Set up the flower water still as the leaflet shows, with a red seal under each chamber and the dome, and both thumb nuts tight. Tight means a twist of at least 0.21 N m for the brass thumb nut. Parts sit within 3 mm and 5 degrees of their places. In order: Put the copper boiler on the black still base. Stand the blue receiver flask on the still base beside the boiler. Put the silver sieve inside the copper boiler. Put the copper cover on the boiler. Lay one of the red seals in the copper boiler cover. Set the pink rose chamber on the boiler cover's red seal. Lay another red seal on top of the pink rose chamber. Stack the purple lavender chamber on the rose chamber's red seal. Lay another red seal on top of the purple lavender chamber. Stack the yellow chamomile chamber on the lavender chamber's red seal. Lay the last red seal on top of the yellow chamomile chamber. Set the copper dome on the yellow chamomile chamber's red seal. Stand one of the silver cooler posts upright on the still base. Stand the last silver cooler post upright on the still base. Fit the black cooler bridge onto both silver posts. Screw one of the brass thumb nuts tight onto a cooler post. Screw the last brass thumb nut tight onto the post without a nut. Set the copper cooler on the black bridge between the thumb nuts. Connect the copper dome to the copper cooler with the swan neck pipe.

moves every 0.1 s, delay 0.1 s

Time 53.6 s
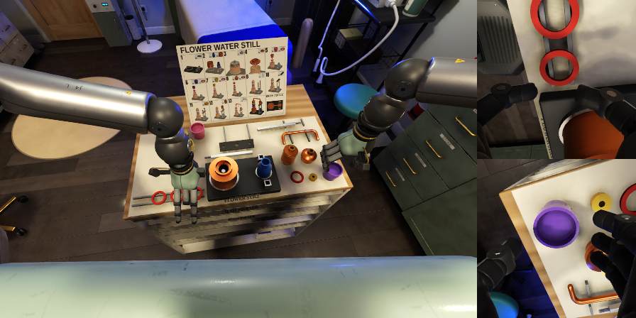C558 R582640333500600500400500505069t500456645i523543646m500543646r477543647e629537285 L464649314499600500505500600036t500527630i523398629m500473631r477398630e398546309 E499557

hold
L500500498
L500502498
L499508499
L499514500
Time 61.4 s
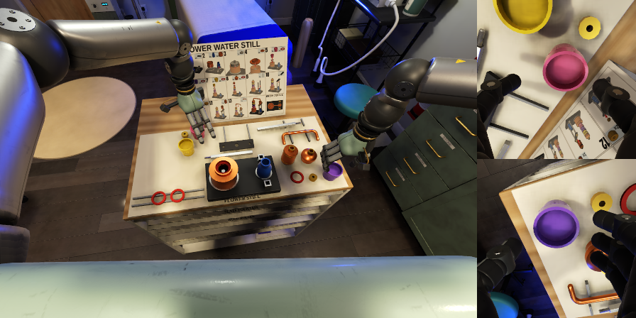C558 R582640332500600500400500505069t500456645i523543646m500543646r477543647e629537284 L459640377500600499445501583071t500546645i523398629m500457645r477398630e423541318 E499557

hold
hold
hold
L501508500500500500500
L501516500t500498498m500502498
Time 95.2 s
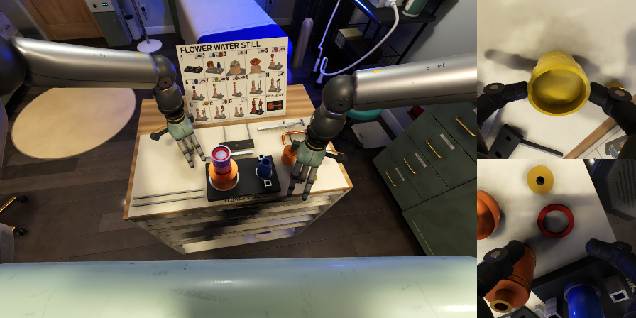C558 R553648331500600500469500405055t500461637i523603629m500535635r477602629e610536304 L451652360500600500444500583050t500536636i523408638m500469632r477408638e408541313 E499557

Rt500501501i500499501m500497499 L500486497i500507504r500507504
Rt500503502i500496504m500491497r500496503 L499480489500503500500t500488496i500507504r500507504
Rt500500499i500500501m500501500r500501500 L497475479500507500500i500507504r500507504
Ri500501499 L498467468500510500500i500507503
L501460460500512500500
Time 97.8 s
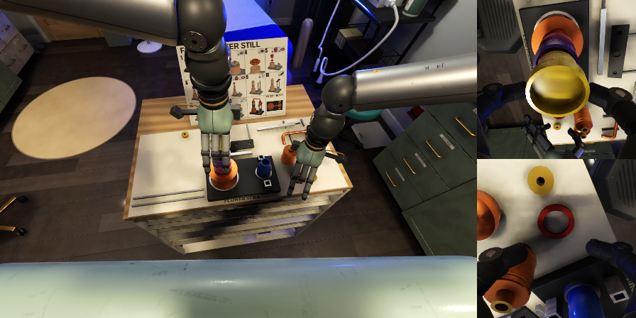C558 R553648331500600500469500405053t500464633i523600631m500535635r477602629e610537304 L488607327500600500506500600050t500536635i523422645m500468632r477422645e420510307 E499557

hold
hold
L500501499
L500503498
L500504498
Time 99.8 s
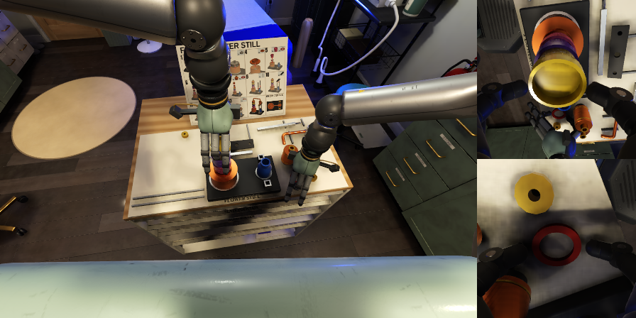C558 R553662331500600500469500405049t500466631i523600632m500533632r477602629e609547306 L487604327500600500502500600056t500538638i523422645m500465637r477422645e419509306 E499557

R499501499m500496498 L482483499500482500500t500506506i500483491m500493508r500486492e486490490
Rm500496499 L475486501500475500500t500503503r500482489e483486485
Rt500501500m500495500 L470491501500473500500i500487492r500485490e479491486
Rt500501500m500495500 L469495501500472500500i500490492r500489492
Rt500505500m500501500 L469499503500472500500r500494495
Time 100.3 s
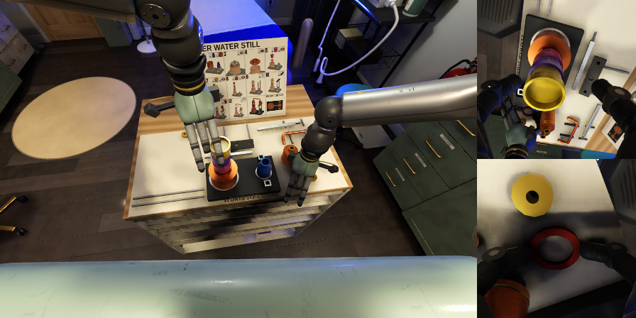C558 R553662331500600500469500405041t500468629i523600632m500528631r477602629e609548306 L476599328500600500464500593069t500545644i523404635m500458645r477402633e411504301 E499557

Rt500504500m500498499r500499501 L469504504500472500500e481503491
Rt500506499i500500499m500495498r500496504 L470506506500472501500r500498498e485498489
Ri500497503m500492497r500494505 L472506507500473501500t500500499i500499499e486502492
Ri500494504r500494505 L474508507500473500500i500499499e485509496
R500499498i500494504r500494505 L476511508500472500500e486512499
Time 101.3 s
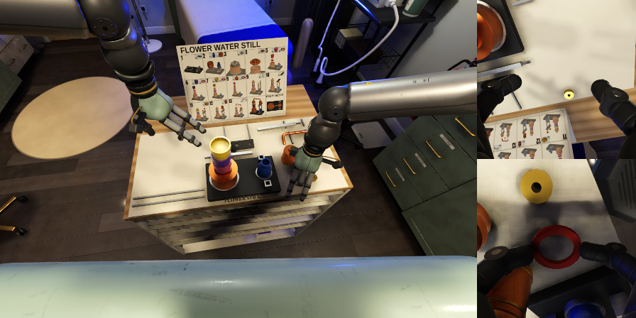C558 R553652330500600500469500405040t500470629i523586641m500528630r477590639e611544305 L448610338500600500401500514069t500544643i523397629m500458645r477398629e393513295 E499557

R489441494499498500500i500493504r500495503e497466495 L485521517500473501500
R481442493499497499500 L488522519500473500500
R472445491500496499500r500499500e481461502 L490523521501473500500
R461452490500493500500r500499500e470458505 L490523521501473500500
R452459490499490500500i500499500r500498501 L492523520501474500500
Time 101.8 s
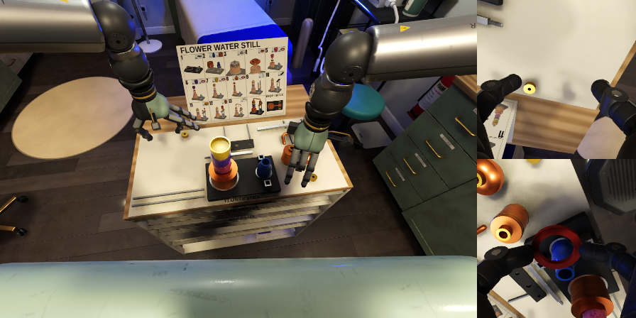C558 R543622327500600501475501403040t500470629i523579645m500528630r477585642e608525302 L441623349500600499407499462069t500544643i523397629m500458645r477398629e393522300 E499557

R445467493499487500500r500496502 L493520516501478500500
R443473497499485500500 L495516512501483500500
R441476500500485500500e446483513 L497510507501489500500
R441478501500485500500i500499500r500497501e445484509 L499505503501494500500
R441480503500485501500e445488507
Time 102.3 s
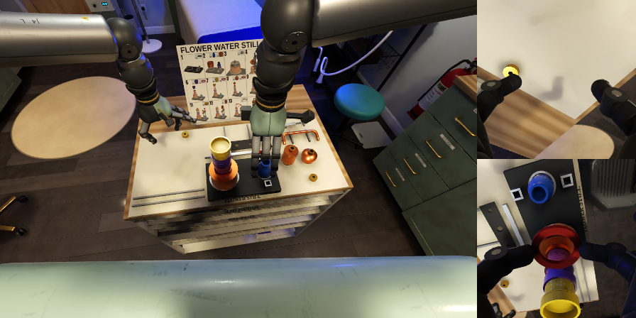C558 R513606325501600500500500400040t500470629i523578645m500528630r477581644e584511308 L439632356500600500425500434069t500544643i523397629m500458645r477398629e395530304 E499557

R444485504500486501500e447492504
R454493503500489501500r500498501
R468503501500493500500
R484510501500496501500
R496513500
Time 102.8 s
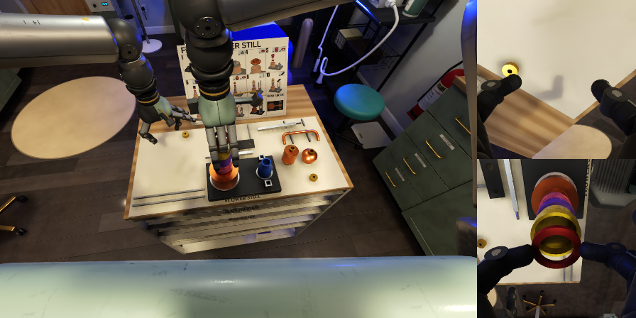C558 R488602327501600499521499402040t500470629i523577645m500528630r477578645e558507311 L439632357500600500426500433069t500544643i523397629m500458645r477398629e396531304 E499557

R502508499501500501500
hold
hold
hold
R501500499
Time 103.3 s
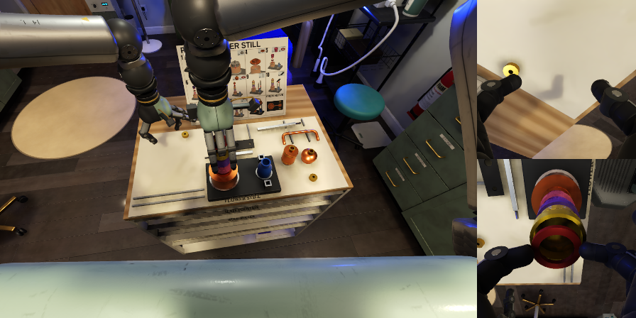C558 R488605328500600500521500402040t500470629i523577645m500528630r477578645e557509312 L439632357500600501426500433069t500544643i523397629m500458645r477398629e395531304 E499557

hold
R503500499 L502499499
R504500499 L503499499
hold
hold
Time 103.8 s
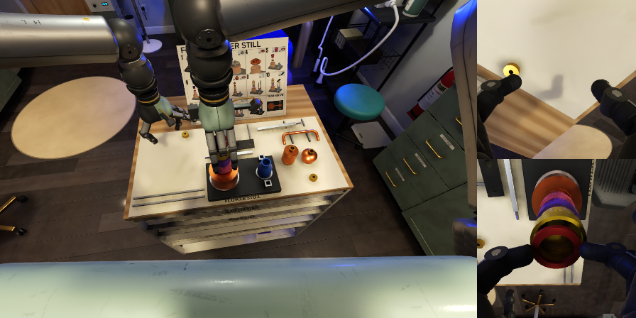C558 R488606328500600500521500402040t500470629i523577645m500528630r477578645e558510312 L439632357500600500426500433069t500544643i523397629m500458645r477398629e395531304 E499557

hold
R501500498
R502501498499500501500
R503501498498500501500
R503502498
R502503498
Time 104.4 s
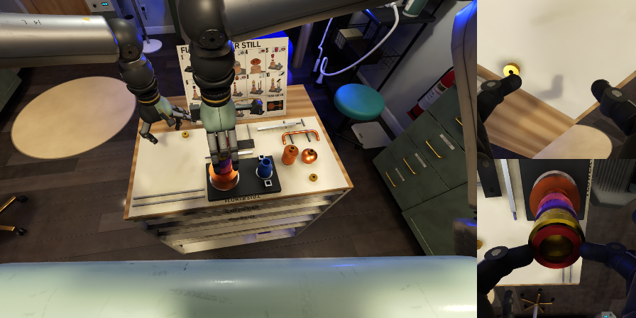C558 R489606327499600498521498402040t500470629i523577645m500528630r477577645e559510312 L439632357500600500426500433069t500544643i523397629m500458645r477398629e395531304 E499557

R501503498
R500503498
hold
hold
Rm500494499
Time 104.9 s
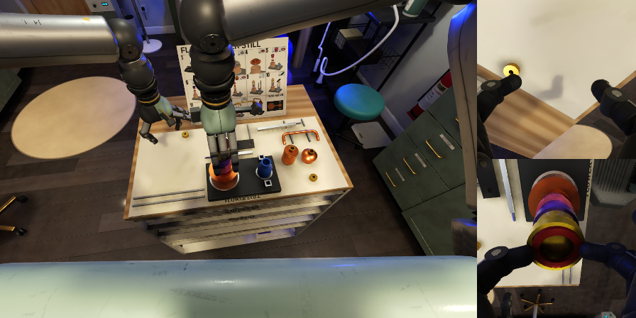C558 R489608327499600498521499402040t500470629i523577645m500528631r477577645e558511313 L439632357500600501426500433069t500544643i523397629m500458645r477398629e395531304 E499557

Rt500502499m500497499
R502500499t500499500m500500499
Rm500501500
Rt500499500
Rt500498500m500502500
Rt500497500i500502499m500503500r500502499
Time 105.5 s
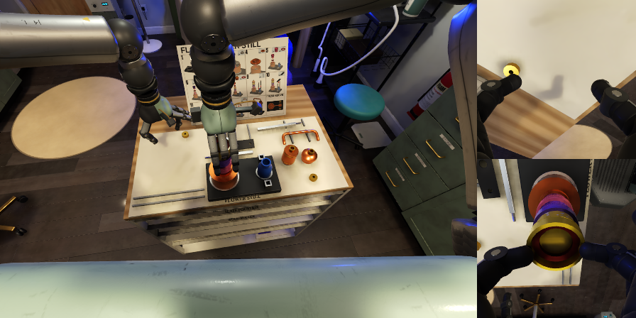C558 R489608327499600498521498402041t500470628i523577645m500529630r477578645e559511313 L439632357500600500426500433069t500544643i523397629m500458645r477398629e395531304 E499557

Rt500496501m500504501
Rt500496501m500504501
Rt500496501m500504501
hold
Rm500501500
Rm500499500
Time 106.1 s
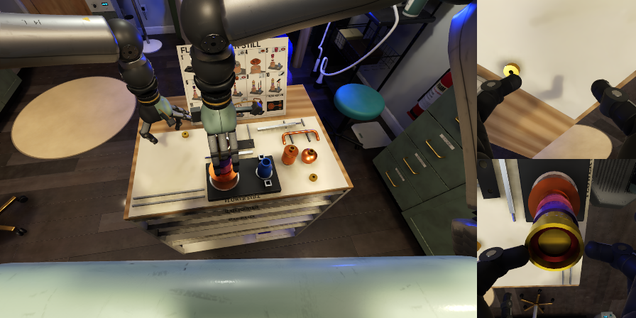C558 R489608327499600498521498402050t500466629i523579644m500533631r477579645e559511313 L439632357500600501426500433069t500544643i523397629m500458645r477398629e395531304 E499557

hold
R501499499
R501495499
R501489499
R508489499500502500500t500501500i500508496r500508496
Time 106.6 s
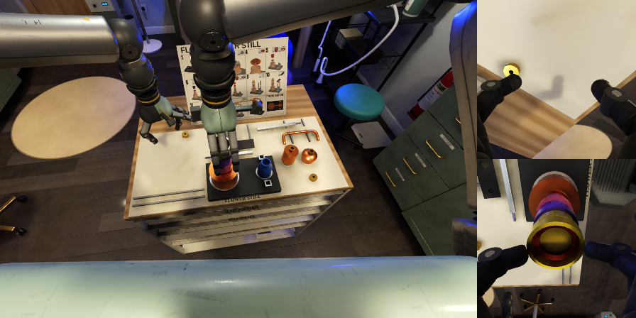C558 R489607327499600498521498402050t500465629i523579644m500532631r477579645e559511312 L439632357500600500426500433069t500544643i523397629m500458645r477398629e395531304 E499557

R519494499500506500500i500522487r500524484
R534502503500510500500t500505500i500523485m500496500r500522485
R547510507500513500500t500505500m500495500
R552518510500515500500i500506495e541511499
R552522511500515500500m500496500
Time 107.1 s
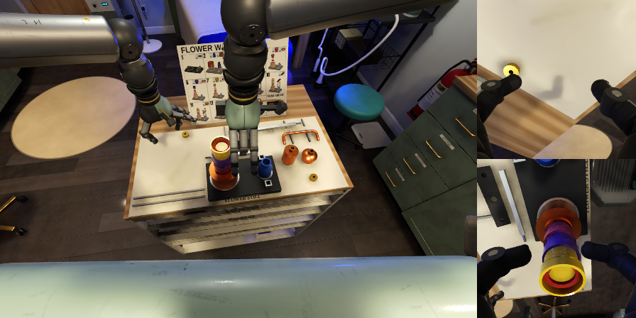C558 R505608330499600498504499400043t500468629i523600631m500529631r477601630e572511312 L439632357500600501426500433069t500544643i523397629m500458645r477398629e395531304 E499557

R550524512500514499500t500502499m500499499
R550527513501514499500t500504499i500501499m500496498r500499501 L500499498
R549528514501515499500t500503500i500501499m500498500r500501500
R549529515500515499500t500502500i500499500m500497500r500499501e530518494
R547528517500514500500t500503499i500497502m500495498r500495504e525517494
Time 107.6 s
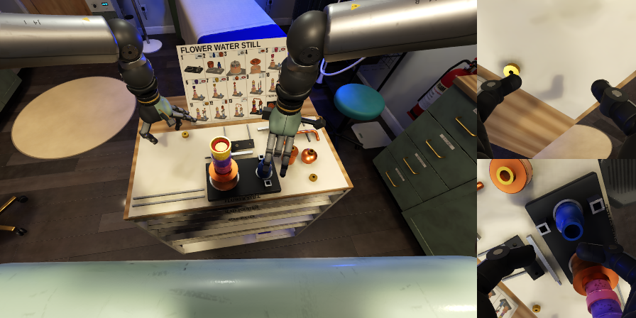C558 R532622337499600499476499403035t500472629i523602630m500525630r477603629e593521309 L439632357500600501426500433069t500544643i523397629m500458645r477398629e395531304 E499557

R546528517501513500500t500501500i500501499m500501500r500500499
R546526517501513499500r500503498
R547525517501513499500r500506495
R542521515501511499500m500501501r500504496
R535516512501509500500r500502498
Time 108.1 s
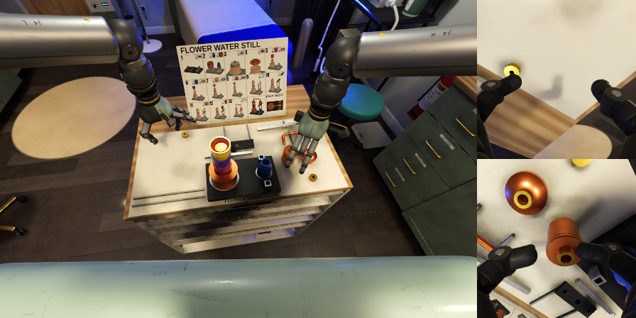C558 R557638347500600499453499412034t500473629i523603629m500525630r477601630e606530305 L439632357500600501426500433069t500544643i523397629m500458645r477398629e395531304 E499557

R523509508501506500500
R515505504500504500500
R506501501
hold
hold
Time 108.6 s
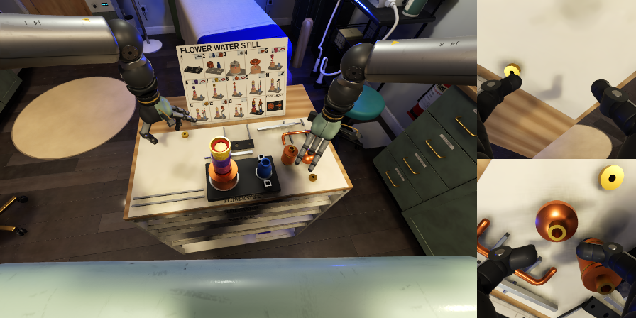C558 R566642351499600499446499416034t500473629i523603629m500525631r477602629e611535303 L439632357500600501426500433069t500544643i523397629m500458645r477398629e395531304 E499557

R500499499
hold
Lt500503501i500502502m500497501r500502502
Lt500511504i500510508m500490503r500509508
Lt500519505i500520514m500477503r500520514
Lt500526502i500523515m500477502r500524515
Li500520511m500479499r500521511
hold
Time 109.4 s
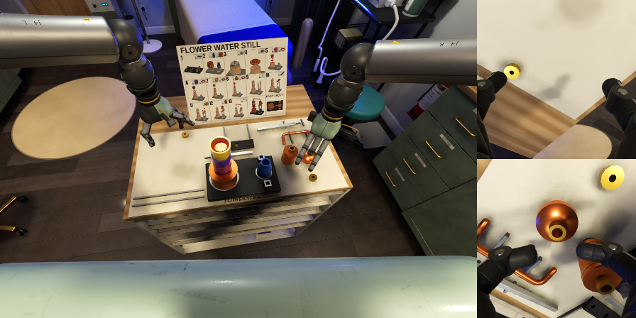C558 R566642351500600500446499416034t500473629i523603629m500525631r477602629e611535303 L439632357500600500426500433112t500565647i523417643m500435648r477418643e395531304 E499557

Lt500508498
hold
Lt500502499i500502501r500502501
R499504499e496500503 Lt500497499i500505500m500504499r500505500
R499511499e494503505 Lt500492500i500508500m500507500r500508500
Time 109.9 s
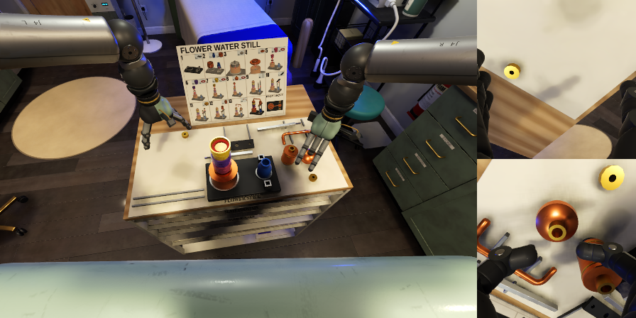C558 R566642351500600500446499416034t500473629i523603629m500525631r477602629e611535303 L439632357500600500426500433126t500575645i523426647m500427647r477426646e395531304 E499557

R499516499 Lt500490500i500510500m500510500r500510500
R499519499t500501500m500499500 Lt500490500i500510500m500510500r500510500
R500516499t500504500m500496500e498514504 Lt500492500i500511500m500511500r500510500
R501511499501501499500t500505500m500495500e499513503 Lt500493500i500510500m500511500r500511500
R501507498m500495500e499507502 Lt500494500i500510500m500511500r500511500
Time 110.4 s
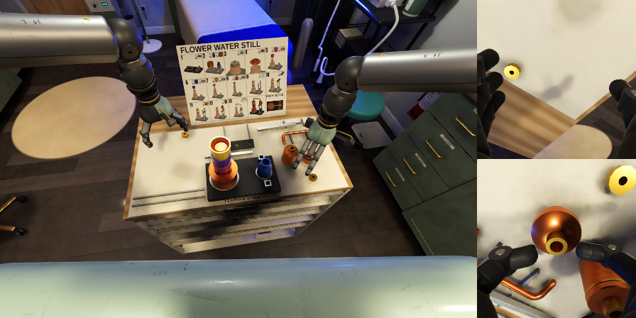C558 R566650351500600500446499416031t500475629i523603629m500523631r477602629e610539305 L439632357500600500426500433102t500562646i523442647m500442647r477441647e395530304 E499557

R500504498t500503500m500495500 Lt500494500i500510500m500511500r500511500
Rt500502500m500495500 Lt500493500i500510500m500511500r500511500
Rt500502500m500495500 Lt500492500i500510500m500511500r500511500
Rt500503500m500495500 Lt500491499i500511500m500511500r500511500
Rt500504500m500500499 Lt500491499i500511500m500512500r500512500
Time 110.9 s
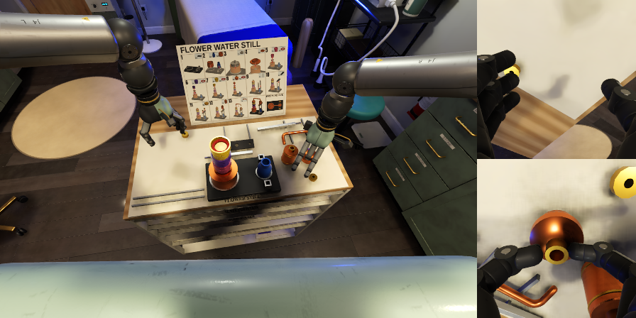C558 R566652351500600500445500416020t500479629i523603629m500517631r477602629e610540305 L439632357500600500426500433077t500553646i523456647m500458647r477458647e395530304 E499557

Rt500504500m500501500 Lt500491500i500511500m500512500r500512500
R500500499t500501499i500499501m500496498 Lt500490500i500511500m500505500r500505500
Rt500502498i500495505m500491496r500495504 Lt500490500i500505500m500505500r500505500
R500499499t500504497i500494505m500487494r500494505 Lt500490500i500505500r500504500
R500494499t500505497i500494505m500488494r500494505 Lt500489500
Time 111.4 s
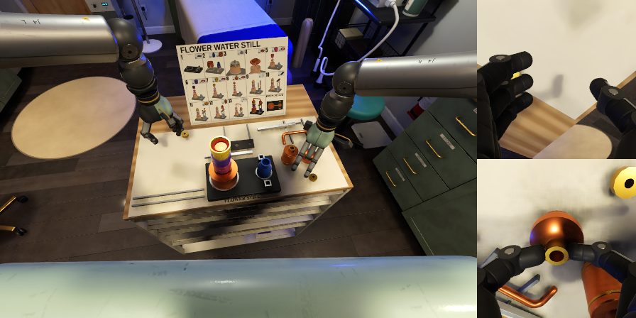C558 R566652351500600500445500416017t500481629i523602630m500516630r477602630e610540305 L439632357500600500426500433055t500542645i523469647m500469647r477468647e395530304 E499557

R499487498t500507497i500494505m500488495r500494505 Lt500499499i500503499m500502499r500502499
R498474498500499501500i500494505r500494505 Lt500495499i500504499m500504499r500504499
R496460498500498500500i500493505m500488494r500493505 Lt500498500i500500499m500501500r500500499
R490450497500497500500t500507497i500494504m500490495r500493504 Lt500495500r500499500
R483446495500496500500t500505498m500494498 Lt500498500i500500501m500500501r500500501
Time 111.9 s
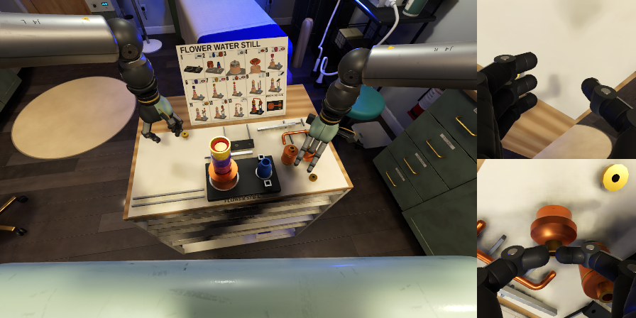C558 R565642350500600500447500415001t500486627i523593637m500505626r477593638e611535303 L439632357500600500426500433043t500534645i523473646m500473646r477473646e395530304 E499557

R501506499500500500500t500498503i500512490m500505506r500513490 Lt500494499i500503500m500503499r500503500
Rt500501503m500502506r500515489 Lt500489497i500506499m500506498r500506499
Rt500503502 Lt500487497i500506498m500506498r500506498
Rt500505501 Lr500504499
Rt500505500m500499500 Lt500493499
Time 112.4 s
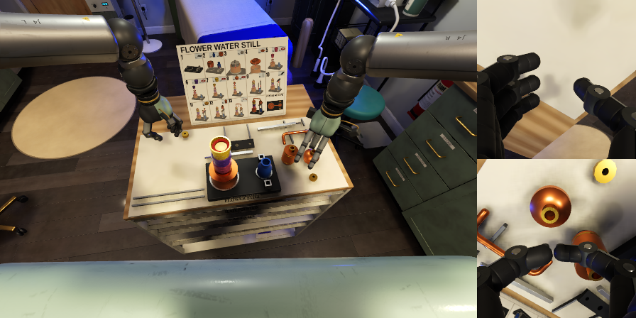C558 R564637350500600500448500415000t500488629i523600631m500505631r477601631e611534302 L439632357500600500426500433029t500524643i523477646m500477645r477477646e395530304 E499557

R500500498t500501500m500503500 Lt500507503i500496502m500495502r500495502
R503502498500501500500t500496499i500501500m500507499 Lt500510503i500494502m500493502r500494502
R507506497500502500500t500492500m500509499 Lr500494501
R509507497500502499500t500489500m500511499 Lm500497500
R507506498500502499500t500488500m500512500
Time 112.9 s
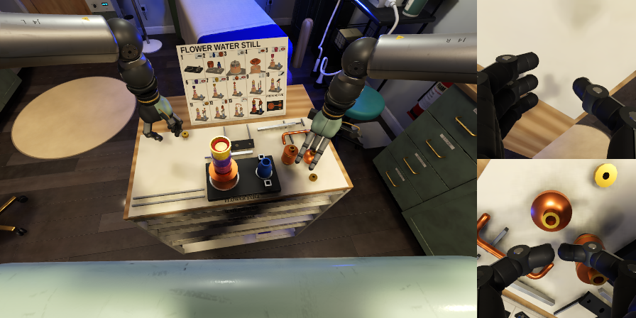C558 R566639350500600500447500416005t500488629i523603629m500510630r477602629e613535302 L439632357500600501426500433036t500527645i523474647m500473647r477473647e395531304 E499557

R504503498t500488500m500512500
R501501498
hold
hold
hold
